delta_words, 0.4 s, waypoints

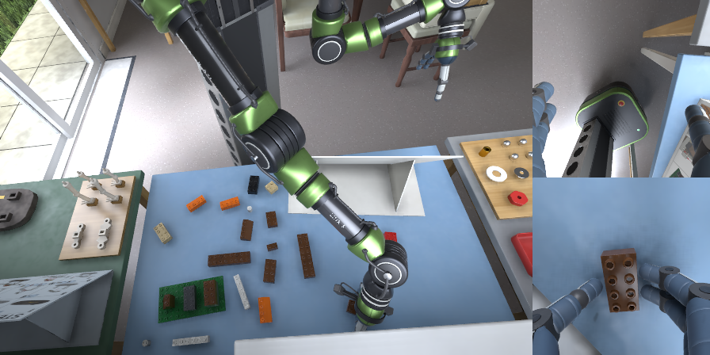R 164 841 80, 0 100 0, 37 0 93, 37, tips 0 -28 145, 12 26 147, -12 27 146. L 463 687 738, 0 100 0, 4 0 -100, 126, tips 0 75 145, 12 -74 147, -12 -74 147. Base. Camera 863, -9 86 51, 99 10 0

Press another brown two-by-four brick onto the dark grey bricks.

R right 0 close 13t500504500i500493500m500492500 L right 0
